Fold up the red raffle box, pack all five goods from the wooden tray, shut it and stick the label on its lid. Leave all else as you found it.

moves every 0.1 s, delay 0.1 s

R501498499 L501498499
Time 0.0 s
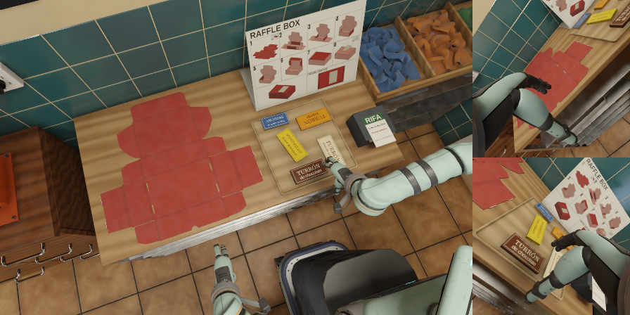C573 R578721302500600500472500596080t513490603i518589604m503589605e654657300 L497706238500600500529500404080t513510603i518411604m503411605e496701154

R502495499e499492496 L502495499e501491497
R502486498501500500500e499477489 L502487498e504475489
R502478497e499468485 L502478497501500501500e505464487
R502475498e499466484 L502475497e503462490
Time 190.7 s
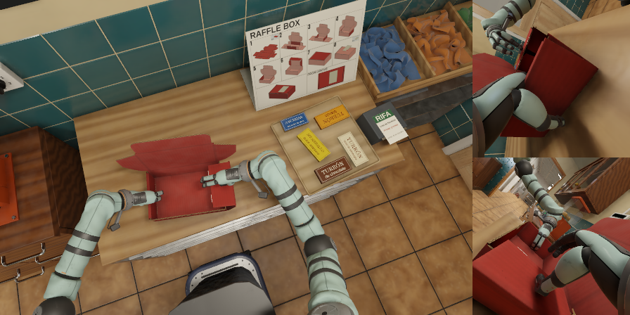C573 R486729299451587495414451490047t513513600i518573605m503572606e565723249 L435750293508595529402513484015t508484604i518457603m504456602e389703210

L497493501t499504500i500498500
L498493500i500497500m501499499
L499495500t500501500i500498499m501500498
L499498500t500499500
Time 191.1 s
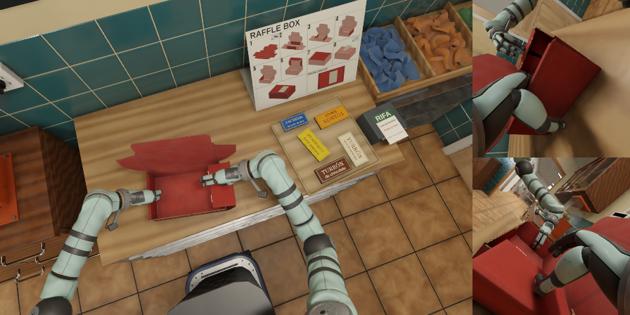C573 R486728299451587494413451490048t514512600i518573605m503572606e565723249 L434747293509595529402514484021t507487604i518454603m504453603e389702210

Lt500497500
hold
Li500501500
Lm500502498
hold
Lm499503499
L499500500
hold
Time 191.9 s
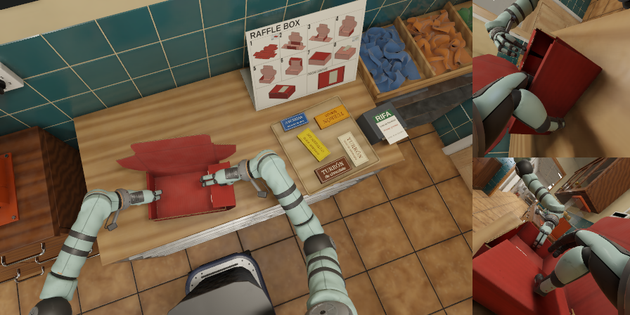C573 R486728299451587494413451490048t514512600i518573605m503572606e565723249 L434747293509595529402514484019t508485604i518453602m504453602e388702210

Lm500503499
Lm500504499
R499508499 Lt505492501i499492503m500495503
R500502499 Lm500494503
R500497499 Lt504492500
R502492499 Lt502492500
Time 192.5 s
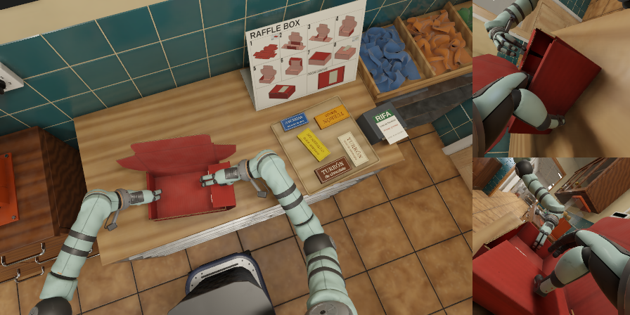C573 R486728299451587494413451490052t514508601i518573605m503572606e566723250 L433747293509595529402514484019t511479605i518446605m504449605e388702209

R509481500500500499500 Lt501493500
R517467501501500494500t500490499 L502498498t501494500
R528468502501500492500t500497500e523479517 Lt500494500
R540482503501500492500t498504502e528482507 Lt500497500i500501500
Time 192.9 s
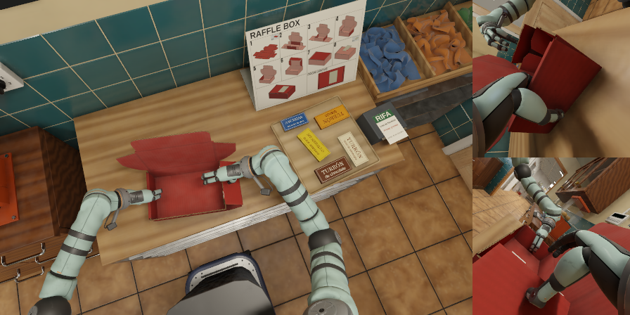C573 R491718299457590495410457490070t515490600i518573605m503572606e573716255 L433747293509595529402514484013t513472605i518445605m504447605e388702209

R547494504501500493500t498511504e532485499 Lt501491497i500506498m500503499
R550500504500500494500t498512504e532487494 Lt502479491i499515495m500508497
R551505505500500495500t499511503e529489492 Lt504469482i499522491m500512495
R550511506500500495500t499508501e525491490 Lt504469481i499521490m500513494
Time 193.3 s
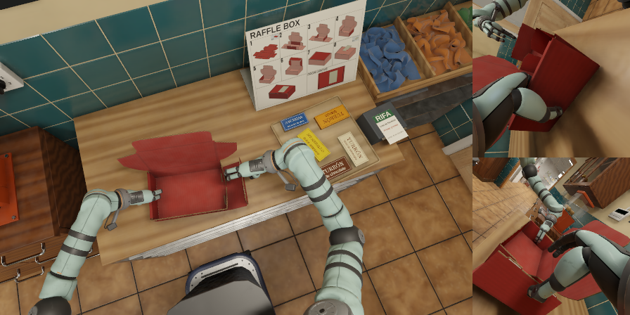C573 R509715301466594496407465490062t513498603i518573605m503572606e584712254 L433747293509595529402514484005t513467604i517449604m504448605e388702209

R541521506500499496500t500506500 Lt504470482
R526535504500499497500
R507544500500500497500
R490545498
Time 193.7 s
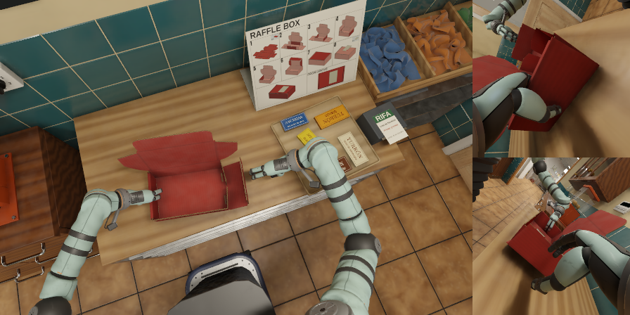C573 R527725304471595496405470489053t513506604i518573605m503572606e591711248 L434747293509595529402514484003t513465603i519450604m502449604e388702209

R480531496
R477506495e483510500
R477489495
R477485495501500501500
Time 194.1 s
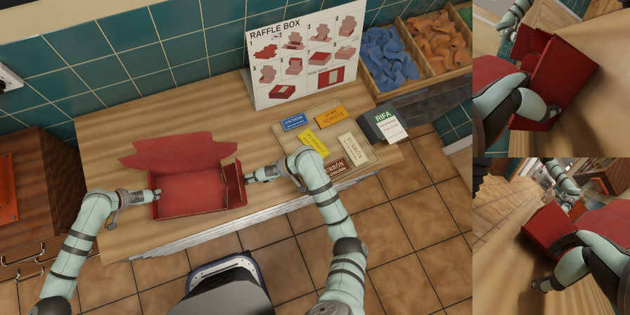C573 R520738303472596496405472490052t513507604i518573605m503572606e585718246 L434747293509595529402514484003t513465603i519450604m502449604e388702209

R477486495500500502500i500501500
R475488495500500502500m501501499
R474491495500500502500
R474494495
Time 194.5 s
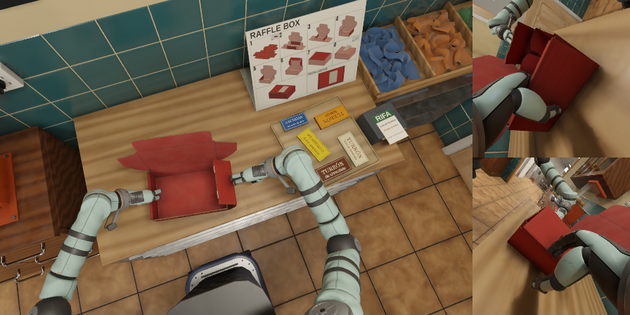C573 R509732301470595496405470490051t513507604i518571605m503572605e580718249 L433747293509595529402514484003t513466603i519450604m502449604e388702209

R475497495i500503500
R475502495m500500501e481506502
R480504495i500506501e483507500
R491502497i500502501
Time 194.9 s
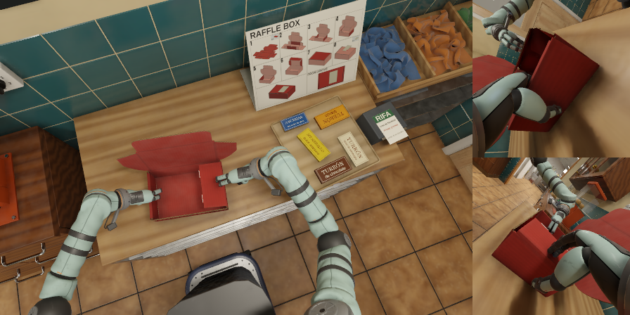C573 R498731300469595496406469490052t513507604i518571605m504572604e574719251 L433747293509595529402514484003t513466603i519451604m502449604e388702209

Ri500499500
hold
Rm499500500
hold
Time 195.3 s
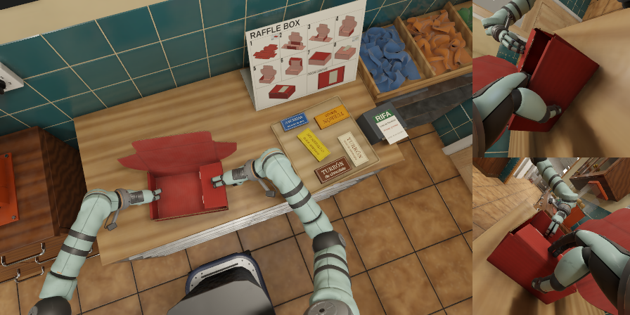C573 R495732299469595496406469490052t513507604i518572605m504572605e572720251 L433747293509595529402514484003t513466603i519450604m502449604e388702209

hold
L500498498
L500497498
Rm500499500
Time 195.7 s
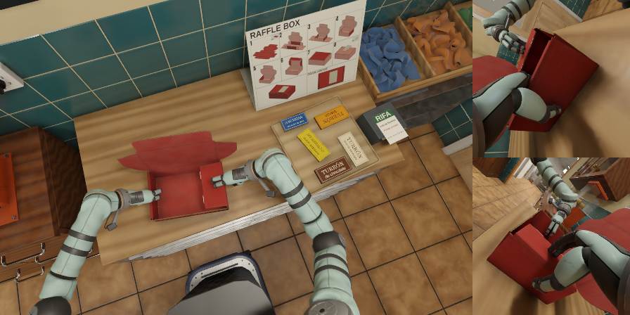C573 R495732299469595496406469490052t513507604i518572605m503572605e572720250 L433747293509595529402514484003t513466603i519450604m502449604e388702209

hold
hold
R504500501 L503499499500499500500t502484493i498511496m501507497
R508501502500499500500 L505501498t500501500i500501500m500501500
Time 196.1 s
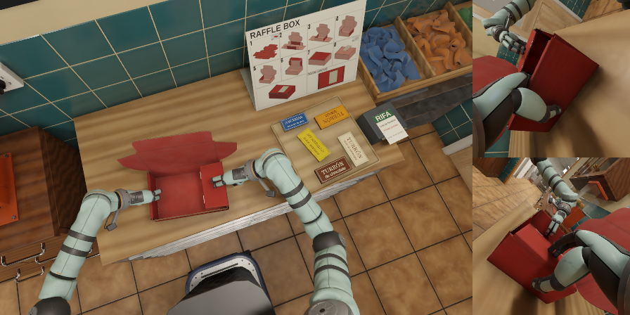C573 R496732299469595496406469490052t513507604i518572605m503572605e572720251 L434747293509595529402514483003t513466603i519450604m502449604e388702209

R510504501500499499500 L504504498500499500500i500499500m500499500
R511506501500499498500m501500501 L502507498t500501500i501498500m500498500
R511506501500500497500 L500509499t501500500i501497500m500497500
R511505501500500497500 L499510499t501501499i501497500m500496500
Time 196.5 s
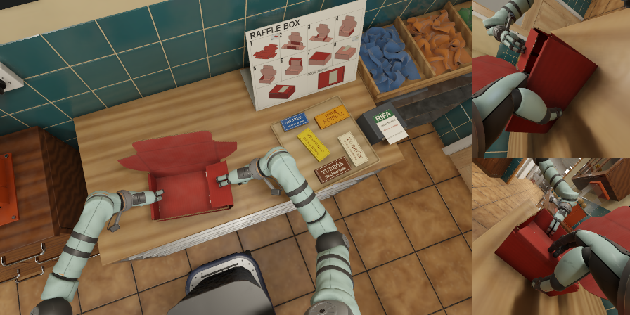C573 R501734300471596496405471488055t513507604i518573605m503576606e575719250 L435749293509595529403514482009t512470604i519449604m502448605e389703209

R511504502500500497500m501495500 L498512499t501508499i500495500m500495500
R511504502500500497500i500496500 L498513499t501510500i499496501m501497501
R510504502500500497500i500493500m501487499 Lt500508501
R508504503i500490501m501484499 L498513500t500503501
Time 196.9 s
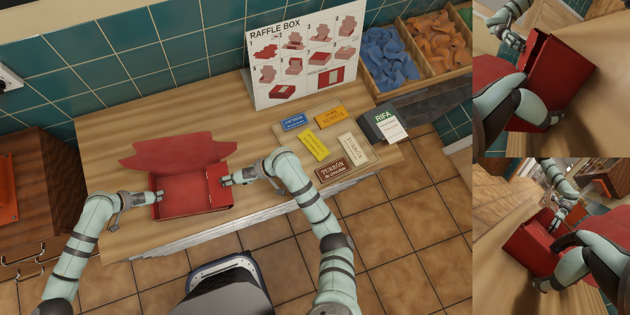C573 R504734300472596496405472488062t513507604i518580604m503584605e577718250 L435749292509596528403515482022t513478604i518444605m503443605e389703209

R506504502i500488501m501480499
Ri500487501m500478498
Ri500486501m500477498
Ri500485500m500476497
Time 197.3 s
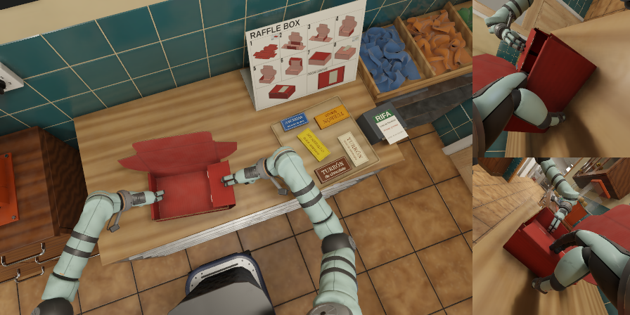C573 R505734300472596496405471489060t513507604i518578605m504581605e577718250 L435749292509596528403514482022t513478604i518443605m503443606e389703209

Ri500485500m500476497
Ri500486500m501476497
Ri500487500m501478497
hold
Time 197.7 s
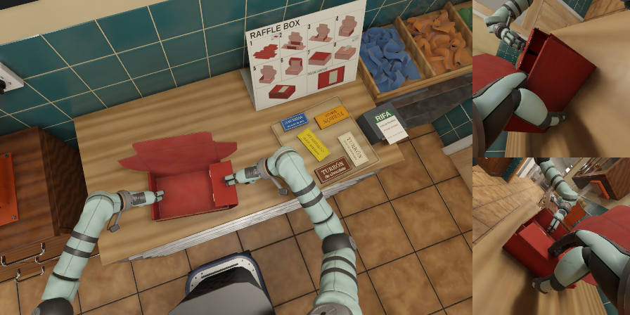C573 R506733300471596497405471489050t513507604i517570605m504570604e578718250 L435749292509596528403514482022t513478604i518443605m503443606e389703210

Ri501493500m500488498
Ri501495500m500496500 L498513500
Ri501496500m500500501
Rm500503502
Ri501497500m499506503
Ri501498500m499508503
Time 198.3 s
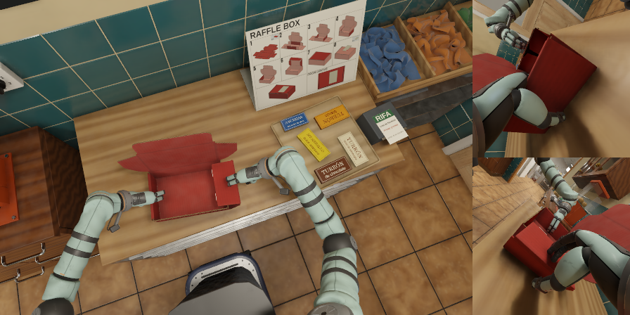C573 R506733300472596497405472489044t513507604i517569605m504559602e578718250 L435749292509596528403515482022t513478604i518443605m503443606e389703209

Ri501498501m499510504
Ri501498501m499513504
Ri501498500m499514504
Ri501498500m499515504
Rm499511502
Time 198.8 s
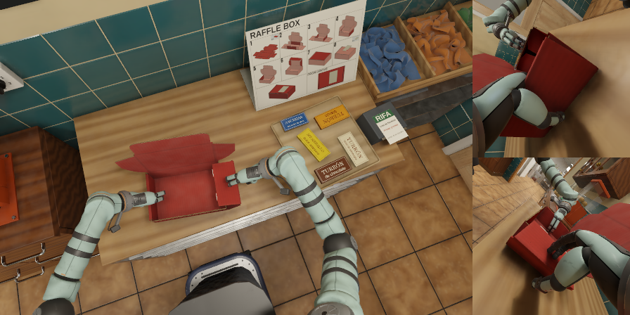C573 R507734301472596496405472489049t513507604i518570606m504567604e578718250 L435750292508596528403514482021t513477604i518443605m503443606e389704209

Rm499512502 Li499500500
R498508502500499497500i500498500m499512502 Lt500502501
R499510503500499496500m499512502
R500510503500499495500m499511502
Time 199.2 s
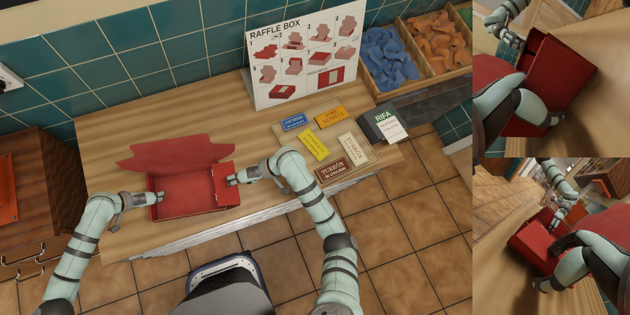C573 R507734301473596497405473488053t513507604i519573605m504572604e578718250 L435750292508595529403514482021t513477604i517443605m503443606e389704209

R500510503500499494500 Lt500503501
R500510503500500494500m499510503
R501510502i499494500
R500510502500500495500i499493500 Lt500504501
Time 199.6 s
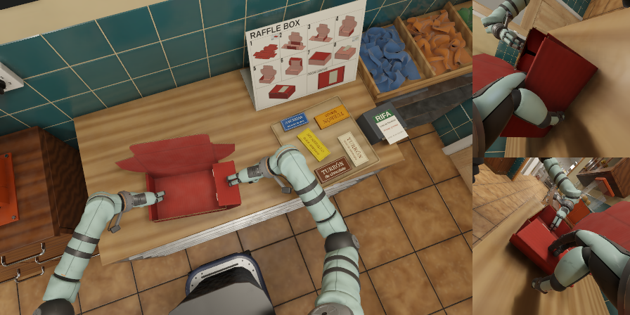C573 R509734301475597497404475487055t513507604i518574605m504575605e579717251 L435750292508596529403513482020t512476604i517443605m503443606e389704209

Ri499493500m498506502
Rm498504502
Rm498503502
R497509502i500493500m499502503 Lt501505501
R496504502500500497500m499502503
R495498501499500498500m499501503
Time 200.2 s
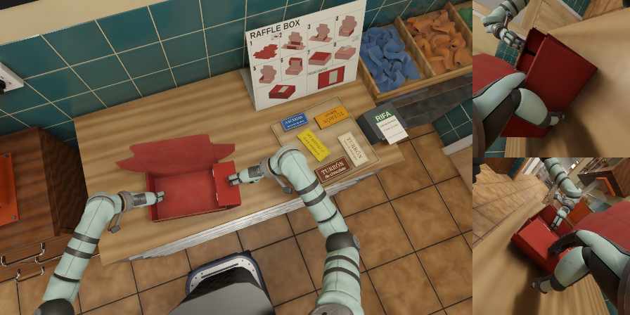C573 R509734301476597497404476487054t513507604i518572605m503576605e580716251 L435750292508595529403513482021t512477604i517443605m503443606e389704209

R492495501499500500500i500500501m499501502 Lt501506501
R489494500499500502500i500504500m499500500e492502501
R486495499499500503500i500505500m499499499 Lt500506501
R484496498500500503500m500498499
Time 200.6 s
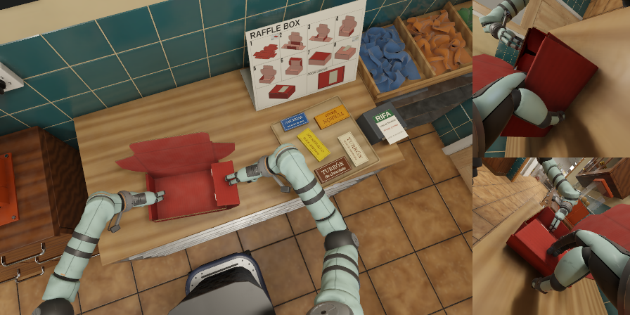C573 R506732301473596496405473487052t513507604i518569606m503575607e577717252 L435750292508595529403513482021t513477604i517443605m503443606e389703209

R482497498500500503500m500499499 Lt499507501
R481499498m501499499
R483502498499500501500
R486505499
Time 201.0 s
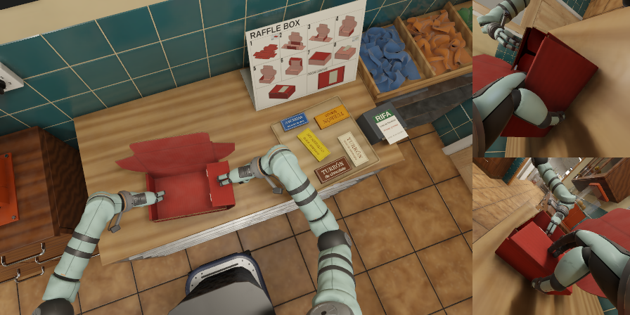C573 R499731300470595496406470487053t513507604i518572605m503573606e574718252 L435750292508595529403513482021t513477604i517443605m503443606e389703209

R489509499500500499500 Lt499507502
R492512499501500498500 Lt499508502
R495513499501500498500m500499499
R496513499501500498500
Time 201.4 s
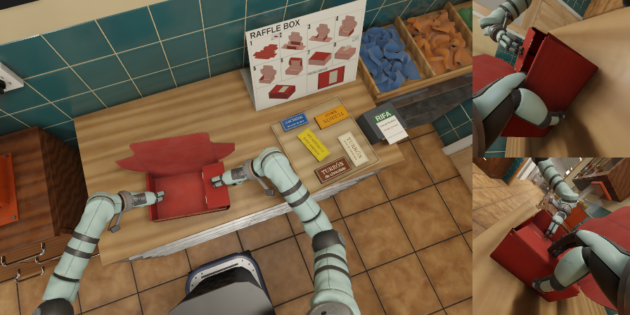C573 R495734299471595496405470487053t513507604i518572605m503573606e570720252 L435750292508595529403513482021t513477604i517443605m503443606e389703209

R496512500504502497500
R496512500509503496500e495510488 Lt499509501
R496513502512502496500e493511487
R496514505513501495500m501499501
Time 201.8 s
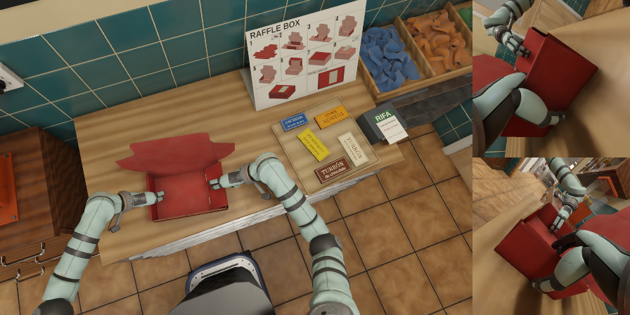C573 R493740299474597503404475487053t513507604i518573605m503573605e569723248 L435750292508595529403513482021t513477605i517443605m503443606e389703209

R496511506513501495500 Lt499510501
R498507504512502495500
R499503502508502496500i500498500 Lt498510501
R499501501
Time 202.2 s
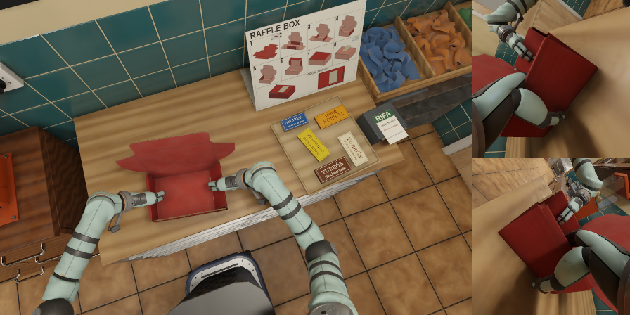C573 R492744301482595524402485485053t513507604i518573605m504573605e567726244 L435750292508595529403513482021t513477604i517443605m503443606e389704209

hold
Rm499498500
Rt500505500i500501500m499501500
Rt502518500i500501500
Rt501519501i500494500m500495500 Lt498510502
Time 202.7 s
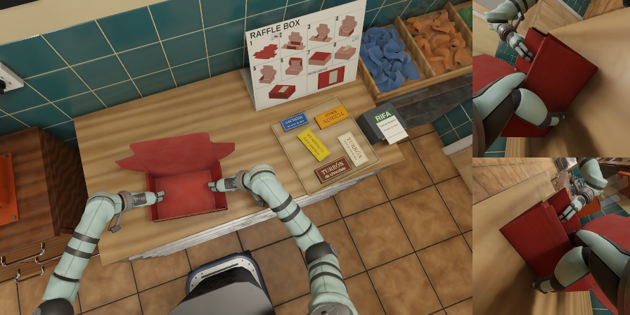C573 R492745301482595525402486485052t513509604i518574605m503573606e566726244 L435750292508595529403514482021t513477604i517443605m503443606e389704209

Rt501518501i500485500m500486500
Rt501513500
Lt498511501
Rt501509499
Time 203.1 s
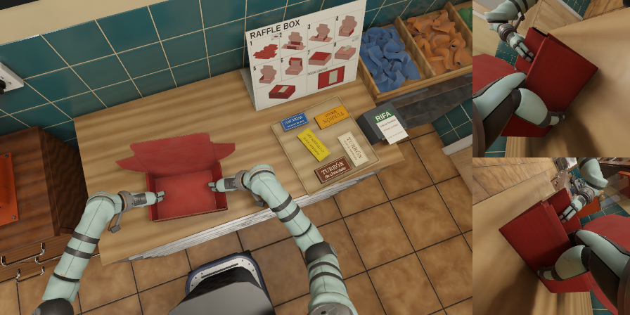C573 R492745301483595525402486485027t514527606i518567606m503566606e566726244 L435750292508595529403513482021t513477605i517443605m503443606e389703209

Rt501515496
Rt501517495
Rt500516495 Lt498512501
Rt500515495
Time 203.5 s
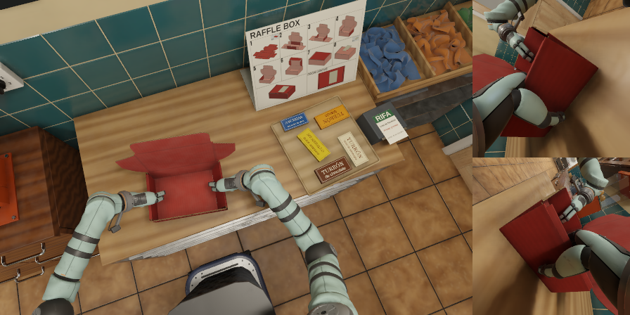C573 R492745301483595525402486485024t514529606i518566606m503566607e566726244 L435750292508595529403513482022t513478604i517443605m503443606e389703209

Rt499514495
hold
hold
hold
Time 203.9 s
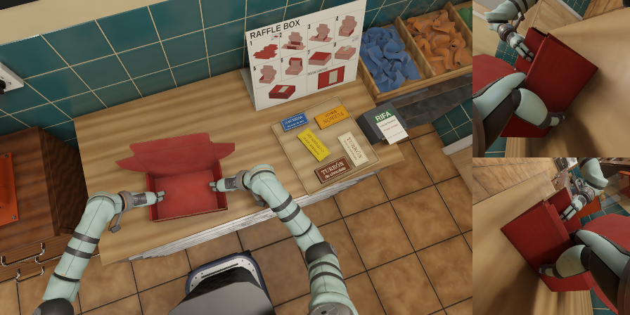C573 R493745301483595525402486485022t513531605i518566606m503566607e567726244 L435750292508595529403514482022t513478604i517443605m503443606e389704209

R498500501
R497500502
hold
hold
hold
